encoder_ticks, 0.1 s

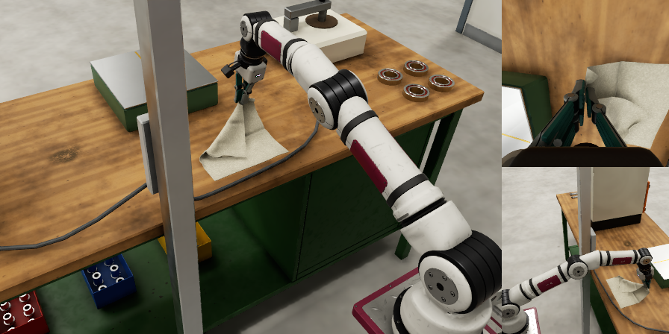R joints 87 63 -17 34 17 71 80, 260 -773 998, 0 -23 -97, -4 97 -23, 3. Torso joints 390. Camera 891 239 1775, -41 -63 -66, -85 53 3
3042,2763,1854,2432,2243,2860,2963,3,390

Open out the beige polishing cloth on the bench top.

3048,2799,1861,2413,2254,2790,2960,5,390
